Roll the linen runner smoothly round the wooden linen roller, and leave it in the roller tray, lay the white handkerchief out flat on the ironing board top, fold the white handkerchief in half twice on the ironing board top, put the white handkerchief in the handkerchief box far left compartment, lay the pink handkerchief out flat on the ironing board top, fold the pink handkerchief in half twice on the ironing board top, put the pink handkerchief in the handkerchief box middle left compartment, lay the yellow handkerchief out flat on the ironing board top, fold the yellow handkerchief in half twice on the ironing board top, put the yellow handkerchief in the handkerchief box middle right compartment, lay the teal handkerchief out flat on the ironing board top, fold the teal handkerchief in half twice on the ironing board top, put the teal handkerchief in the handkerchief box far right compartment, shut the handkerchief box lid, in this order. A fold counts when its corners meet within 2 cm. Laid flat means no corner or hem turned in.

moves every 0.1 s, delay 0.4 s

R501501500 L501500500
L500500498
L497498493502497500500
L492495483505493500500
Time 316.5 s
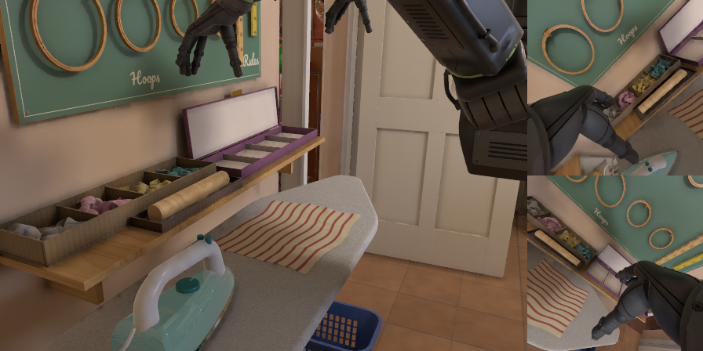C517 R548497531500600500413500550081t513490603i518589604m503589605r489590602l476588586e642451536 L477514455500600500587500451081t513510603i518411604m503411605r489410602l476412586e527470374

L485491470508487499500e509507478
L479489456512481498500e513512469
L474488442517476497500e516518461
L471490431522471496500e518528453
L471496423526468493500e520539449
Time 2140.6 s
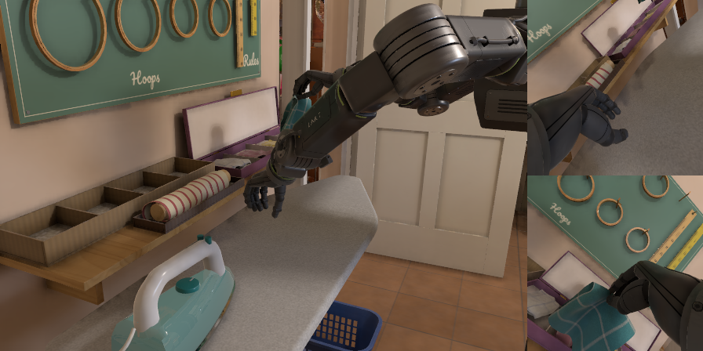C517 R522543586436572527434431529000t513535603i517548605m503548605r489543602l477545592e627548608 L500588480497599515560514421026t512480604i518441605m503441605r489441602l476440592e549505405

hold
hold
hold
hold
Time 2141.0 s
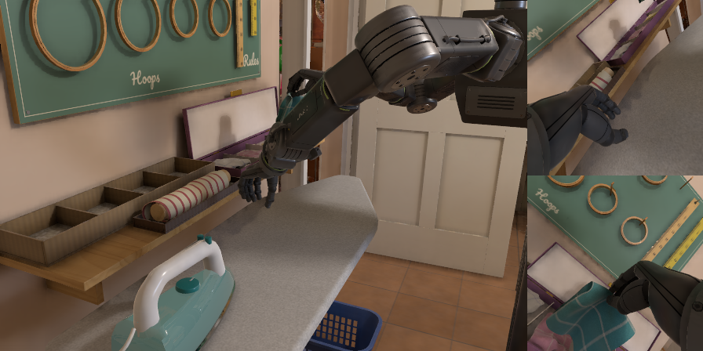C517 R519542596436572527434431529000t513535603i517548605m503548605r489543602l477545592e624548618 L497588491497599515560514421026t512480604i518441605m503441605r489441602l476440592e546505415

hold
hold
hold
R501503501 L501502501
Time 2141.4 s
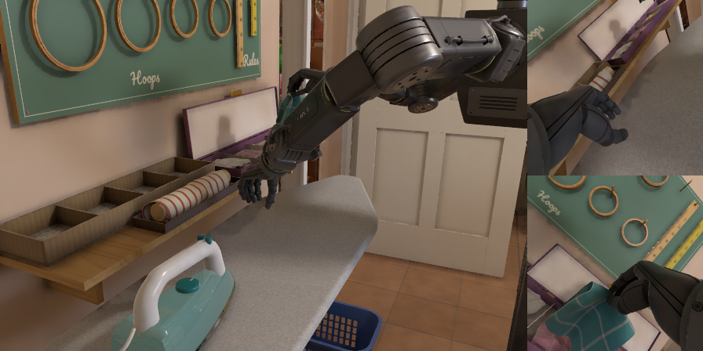C517 R519542595436572527434431528000t513535603i517548605m503548605r489543602l477545592e624548617 L497588490497599515560514421026t512480604i518441605m503441605r489441602l476440592e546505415

R501509501e500508500 L501509501e499508501
R501518500e500517500 L501518500e500517500
R501526499e500526500 L501526499e500526500
R501531499e500530500 L501531500e500530500
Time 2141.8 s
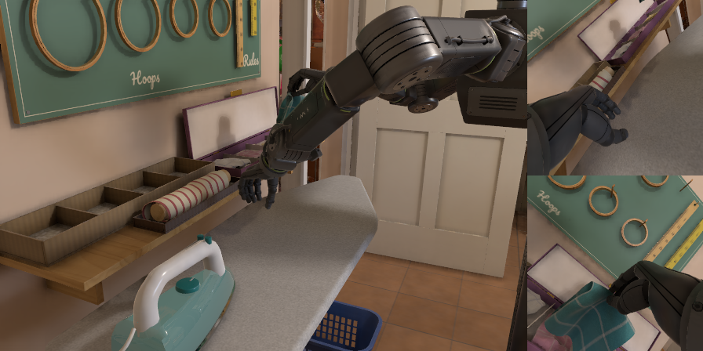C517 R519542595436572527434430528000t513535603i517548605m503548605r489543602l477545592e624548618 L497588490497599515560514421026t512480604i518441605m503441605r489441602l476440592e546505415

R501530500e499530500 L501530500e500530500
R502524500e499525500 L501524500e501525499
hold
hold
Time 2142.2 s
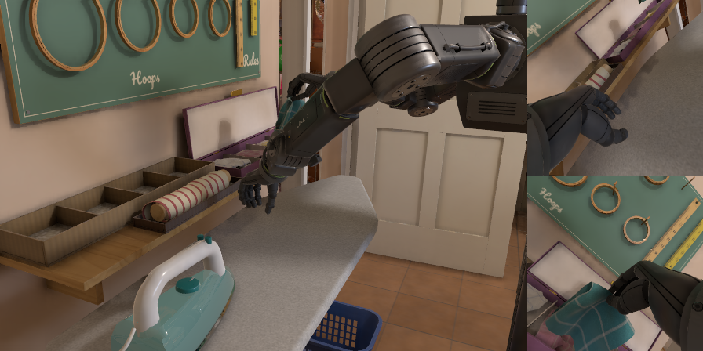C517 R519546595436572527434431528000t513535603i517548605m503548605r489543602l477545592e624552617 L497592490497599515560514421026t512480604i518441605m503441605r489441602l476440592e546508415

hold
hold
hold
R501501500
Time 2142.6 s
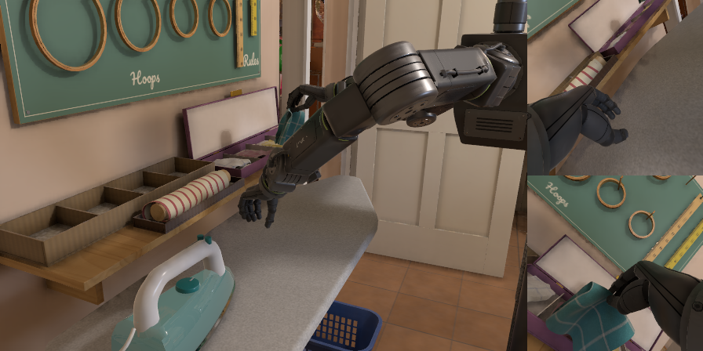C517 R519554595436572527434430528000t513535603i517548605m503548605r489543602l477545592e624560618 L497600490497599515560514421026t512480604i518441605m503441605r489441602l476440592e546517415

hold
hold
hold
hold
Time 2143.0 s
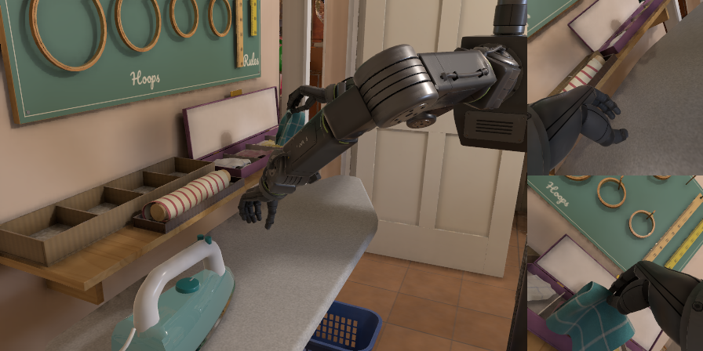C517 R519555595436572527434430528000t513535603i517548605m503548605r489543602l477545592e624560618 L497600490497599515560514421026t512480604i518441605m503441605r489441602l476440592e546517415

hold
R508500513
R515500526500501501500
R520500538
R521500543
R519499544501501501500e533487519
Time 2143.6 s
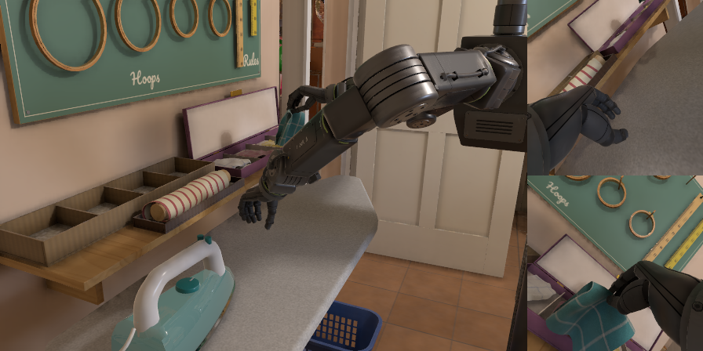C517 R519555595436572527434430528000t513535603i517548605m503548605r489543602l477545592e624560618 L497600490497599515560514421026t512480604i518441605m503441605r489441602l476440592e546517415

R517499543501501501500e532486517 L501501500
R515499543e530486515
R514501542501501501500e528487513
R512501543501501502500
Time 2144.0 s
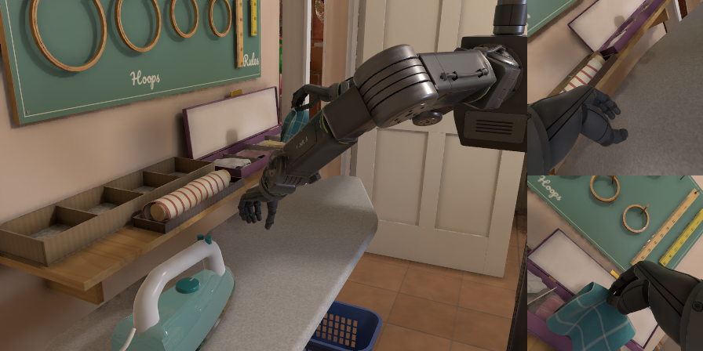C517 R524554604436571528435430529000t513535603i517548605m503548605r489543602l477545592e631559622 L497600490497599515560514421026t512480604i518441605m503441605r489441602l476440592e546517415

R511501543
R509500542
R508500541500501501500
R507499541501502501500
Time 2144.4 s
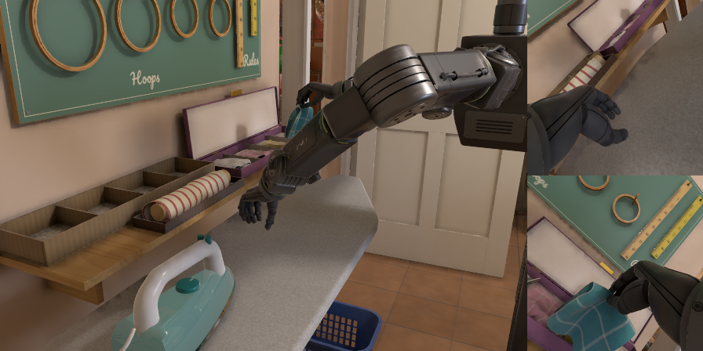C517 R528554618435571529435429529000t513535603i517548605m503548605r489543602l477545592e641555627 L497600490497599515560514421026t512480604i518441605m503441605r489441602l476440592e546517415

R506499541
R504499541501502502500
R503499540
R500500538
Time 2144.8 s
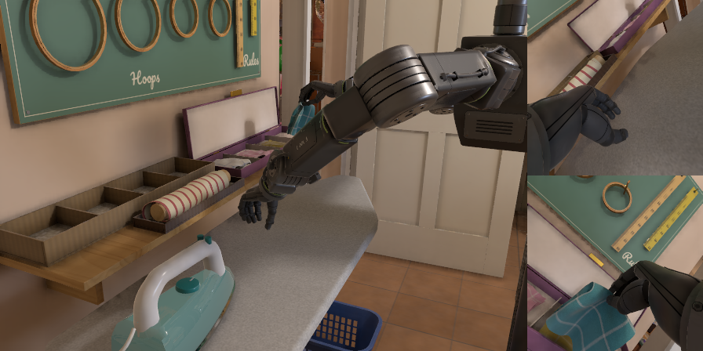C517 R531554632435570530437428529000t513535603i517548605m503548605r489543602l477545592e648551630 L497600490497599515560514421026t512480604i518441605m503441605r489441602l476440592e546517415

R498500536e499492503
R497500535501501501500e496493503
R497500534501501502500e494494502
R496500532
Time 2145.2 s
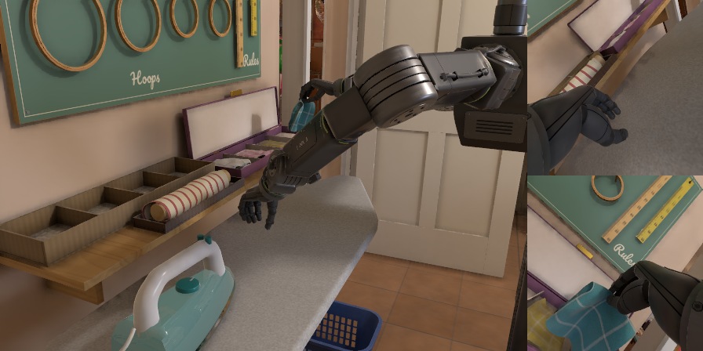C517 R532554643434569531438427529000t513535603i517548605m503548605r489543602l477545592e650549630 L497600490497599515560514421026t512480604i518441605m503441605r489441602l476440592e546517415

R495501530501501502500
R492503530501502502500
R490505532501502503500
R487508534502502504500
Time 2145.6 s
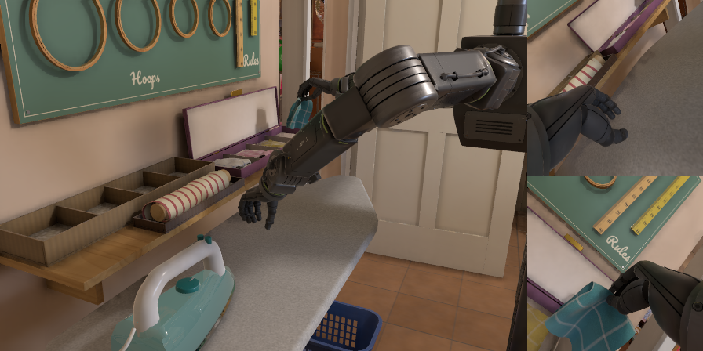C517 R531554654434568532439426529000t513535603i517548605m503548605r489543602l477545592e649547631 L497600490497599515560514421026t512480604i518441605m503441605r489441602l476440592e546517415

R485511533502501504500
R483514532502501504500
R482514529502501504500
R486512520
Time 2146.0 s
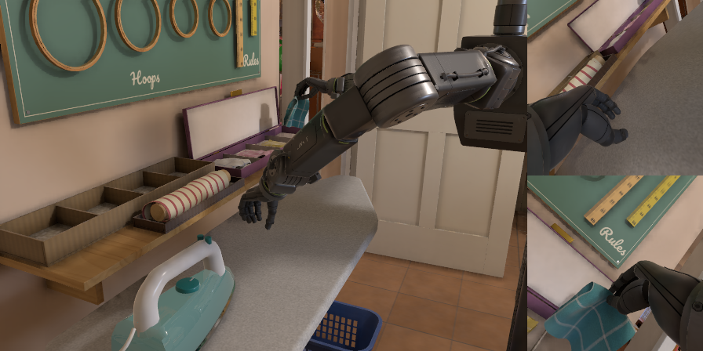C517 R528554664433566533441425530000t513535603i517548605m503548605r489543602l477545592e646547631 L497600490497599515560514421026t512480604i518441605m503441605r489441602l476440592e546517415

hold
hold
R500501501
hold
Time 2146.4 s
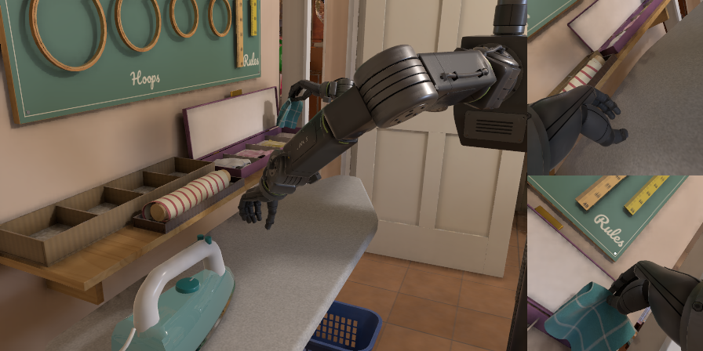C517 R523558674430563535444422529000t513535603i517548605m503548605r489543602l477545592e637550628 L497600490497599515560514421026t512480604i518441605m503441605r489441602l476440592e546517415

hold
hold
hold
hold
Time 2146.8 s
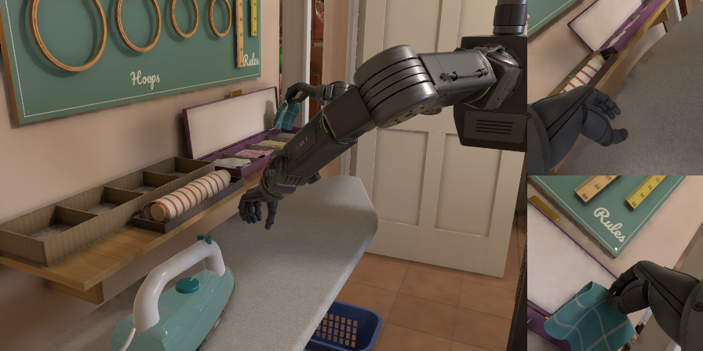C517 R521559677430561536445421528000t513535603i517548605m503548605r489543602l477545592e633551627 L497600490497599515560514421026t512480604i518441605m503441605r489441602l476440592e546517415

hold
hold
hold
hold
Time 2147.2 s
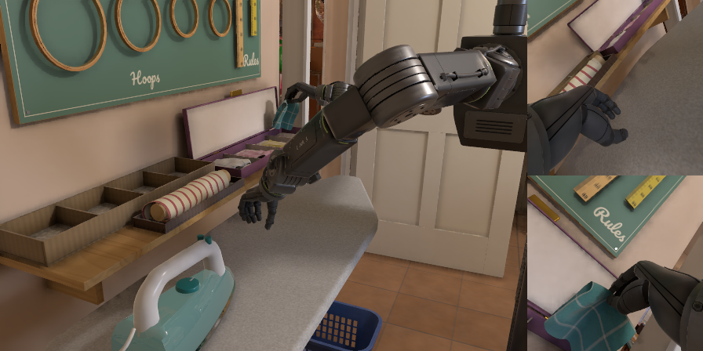C517 R520559677430561536445421528000t513535603i517548605m503548605r489543602l477545592e633551627 L497600490497599515560514421026t512480604i518441605m503441605r489441602l476440592e546517415

hold
hold
hold
hold
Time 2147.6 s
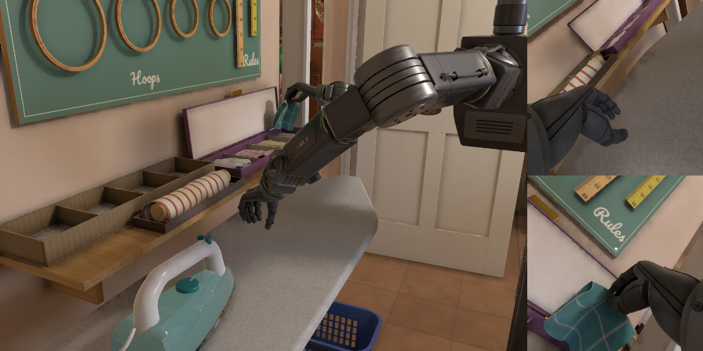C517 R520559677430561536445421528000t513535603i517548605m503548605r489543602l477545592e633551627 L497600490497599515560514421026t512480604i518441605m503441605r489441602l476440592e546517415

hold
hold
hold
hold
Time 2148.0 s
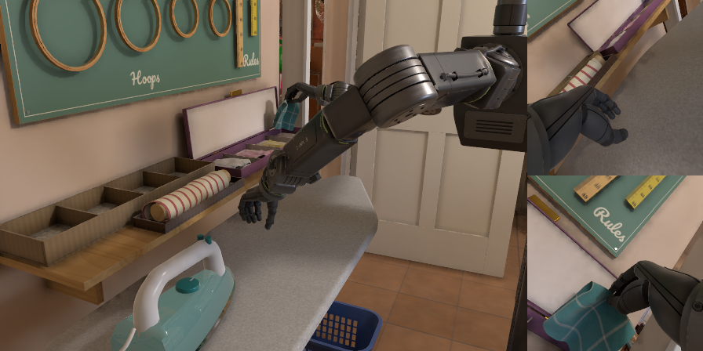C517 R520559677430561536445421528000t513535603i517548605m503548605r489543602l477545592e633551627 L497600490497599515560514421026t512480604i518441605m503441605r489441602l476440592e546517415

hold
hold
R493504505501497501500
R485508509502495503500
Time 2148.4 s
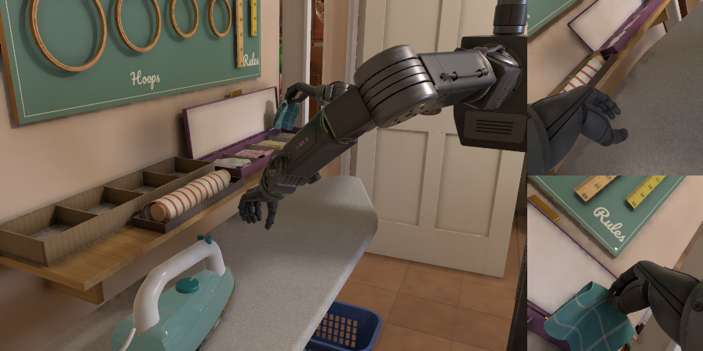C517 R520559677430561536445421528000t513535603i517548605m503548605r489543602l477545592e633551627 L497600490497599515560514421026t512480604i518441605m503441605r489441602l476440592e546517415

R482510511502492504500
R484512508502492504500
R490512504502493504500
R495513501
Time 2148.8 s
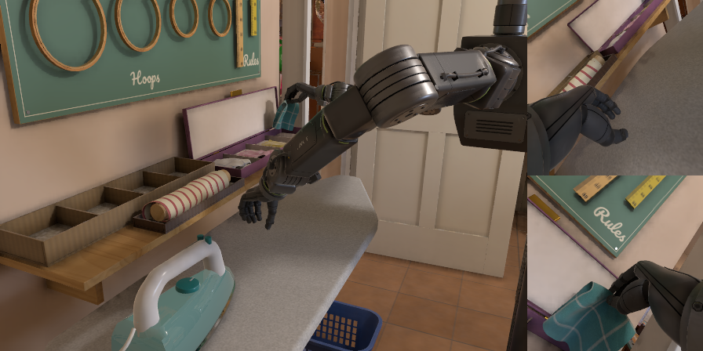C517 R519560678429561535445421527000t513535603i517548605m503548605r489543602l477545592e632551626 L497600490497599515560514421026t512480604i518441605m503441605r489441602l476440592e546517415

R499514500
R500514499501500502500
R503513499500502502500
R506512497
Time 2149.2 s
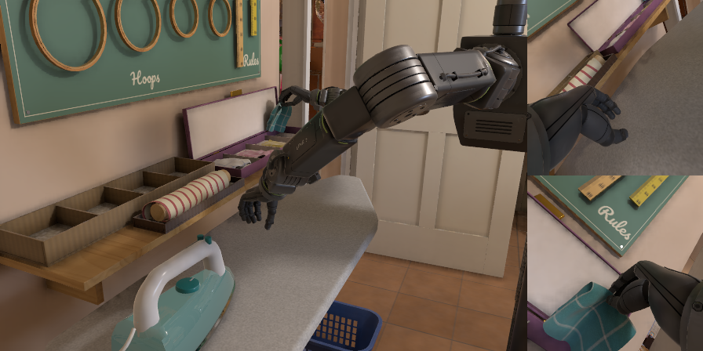C517 R514563680424557531447418521000t513535603i517548605m503548605r489543602l477545592e623550623 L497600490497599515560514421026t512480604i518441605m503441605r489441602l476440592e546517415

R510511495500503501500
R514510492501503501500
R516509491501504501500
R516508490
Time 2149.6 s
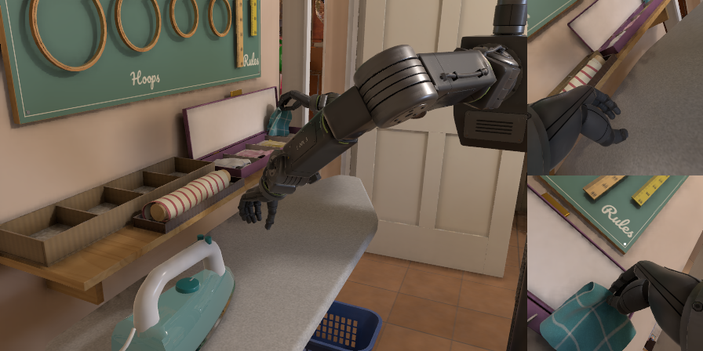C517 R514567680423555531448417520000t513535603i517548605m503548605r489543602l477545592e619552620 L497600490497599515560514421026t512480604i518441605m503441605r489441602l476440592e546517415

R516508491500503500500
R516508492499503499500
R516509492
R515509492499502498500
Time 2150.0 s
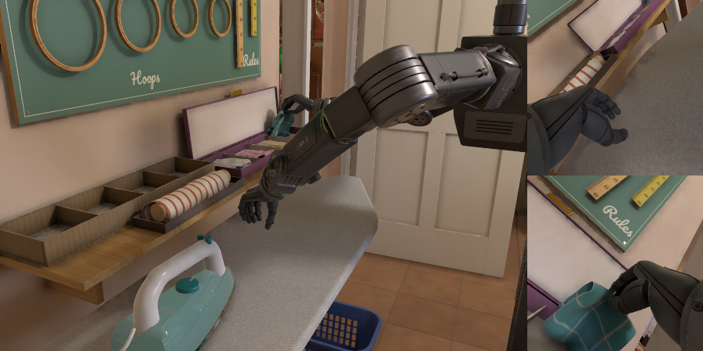C517 R518570678423555534450416522000t513535603i517548605m503548605r489543602l477545592e624558619 L497600490497599515560514421026t512480604i518441605m503441605r489441602l476440592e546517415

R514509492499502497500
R513508493499502497500
R512508493498502496500
R512508494497501495500
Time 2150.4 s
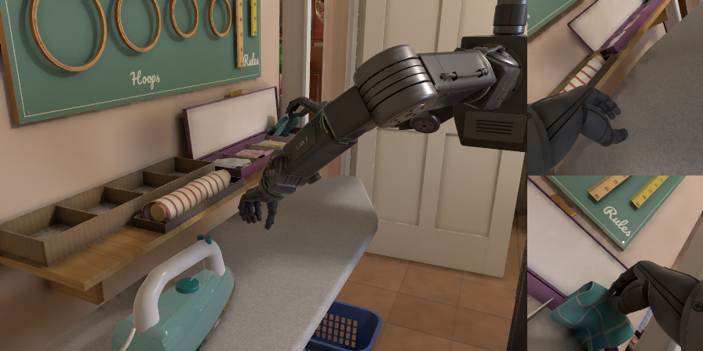C517 R522572676425556536450417524000t513535603i517548605m503548605r489543602l477545592e631563618 L497600490497599515560514421026t512480604i518441605m503441605r489441602l476440592e546517415

R512510493497501494500
R512510494497501494500
R512511494497501493500
R512512495496501493500
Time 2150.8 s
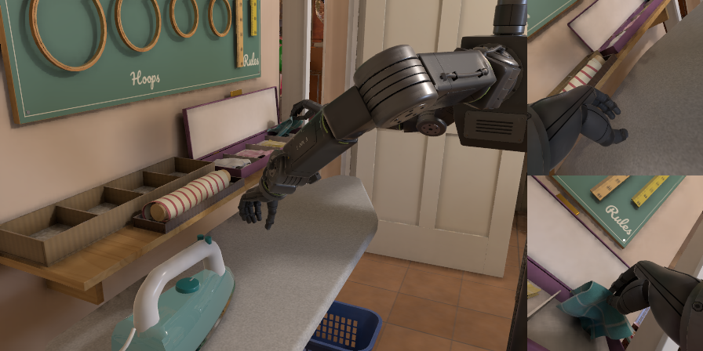C517 R526575674428559536447419526000t513535603i517548605m503548605r489543602l477545592e636566618 L497600490497599515560514421026t512480604i518441605m503441605r489441602l476440592e546517415

R511513494495500492500
R511513494495500490500
R511513494494500489500
R512513495494500489500
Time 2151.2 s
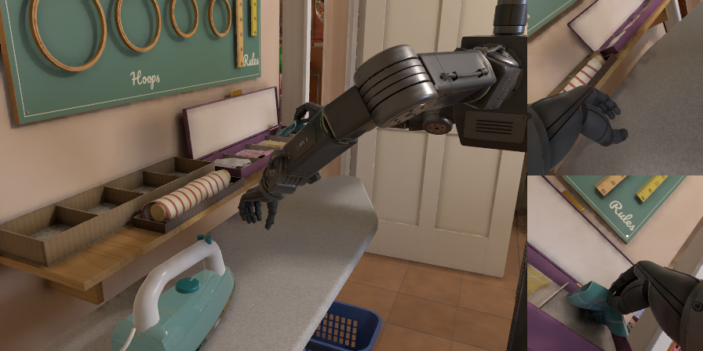C517 R530578672432565535442424530000t513535603i517548605m503548605r489543602l477545592e641565620 L497600490497599515560514421026t512480604i518441605m503441605r489441602l476440592e546517415

R510510497495500492500
R507507498
hold
hold
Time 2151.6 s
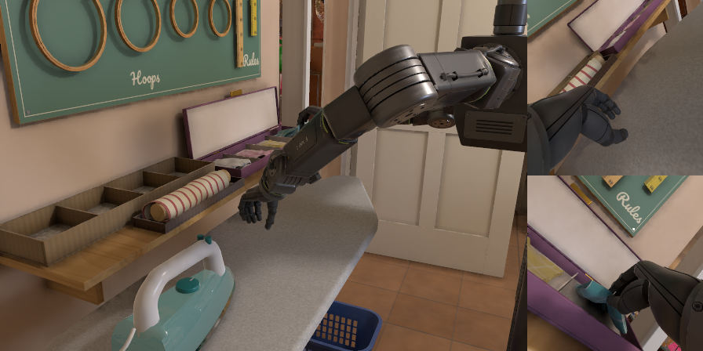C517 R533582670439573532435432534000t513535603i517548605m503548605r489543602l477545592e645561623 L497600490497599515560514421026t512480604i518441605m503441605r489441602l476440592e546517415

hold
hold
hold
R499502500499500497500
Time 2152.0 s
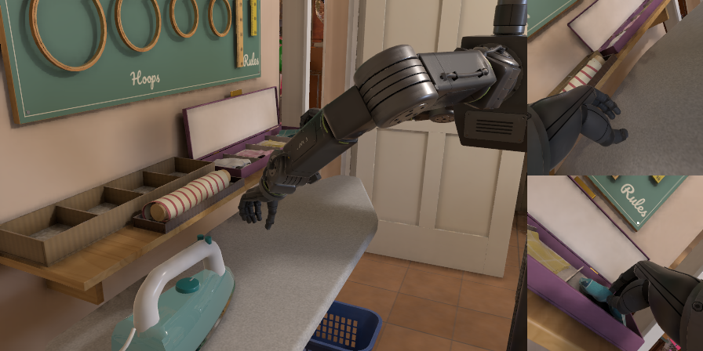C517 R535584670444577529432436536000t513535603i517548605m503548605r489543602l477545592e646558626 L497600490497599515560514421026t512480604i518441605m503441605r489441602l476440592e546517415

R498504502497500493500e493481509
R497506503496500491500e490474512
R498507504495500489500e488472512
R498507503494500489500e487473510
R498506502494500489500e486474508
R497506502494500488500
